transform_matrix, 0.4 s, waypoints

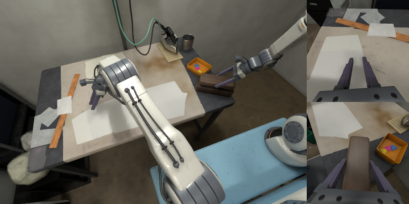R 688 -243 86, 34 52 -79, 83 -55 0, 70. L 797 476 51, -12 60 -79, 98 19 0, 28. Camera 302 260 697, 52 -15 -84, -33 -95 -3
right matrix: 0.436 0.833 0.341 0.688 0.654 -0.554 0.515 -0.243 0.618 -0.001 -0.786 0.086; gripper: 0.070
left matrix: -0.153 0.981 -0.119 0.797 0.777 0.194 0.598 0.476 0.610 -0.001 -0.792 0.051; gripper: 0.028

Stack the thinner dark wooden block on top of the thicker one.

right matrix: 0.435 0.833 0.342 0.688 0.654 -0.554 0.516 -0.243 0.619 -0.001 -0.785 0.068; gripper: 0.080
left matrix: -0.153 0.981 -0.119 0.797 0.778 0.194 0.598 0.476 0.610 -0.001 -0.792 0.051
